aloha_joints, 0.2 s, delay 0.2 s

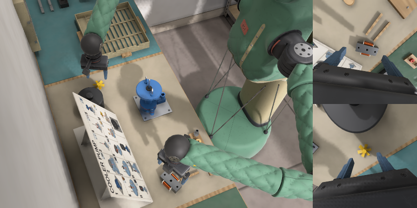R joints 114 23 -121 86 -66 72 -14, 871 -55 74, 0 0 -100, 92 -38 0, 68. L joints 90 70 -82 106 92 -97 -117, 719 481 93, 0 0 -100, -46 89 0, 106. Torso joints 554. Base. Camera 987 878 1306, -22 -49 -85, -94 34 5
[1.567, 1.228, -1.435, 1.857, 1.600, -1.692, -2.035, 0.96, 1.986, 0.398, -2.108, 1.500, -1.154, 1.253, -0.243, 0.62, 0.554, 0.000, 0.000, 0.000]

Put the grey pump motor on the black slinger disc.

[1.559, 1.239, -1.443, 1.842, 1.588, -1.681, -2.099, 0.96, 1.987, 0.398, -2.108, 1.500, -1.154, 1.253, -0.243, 0.62, 0.553, 0.000, 0.000, 0.000]
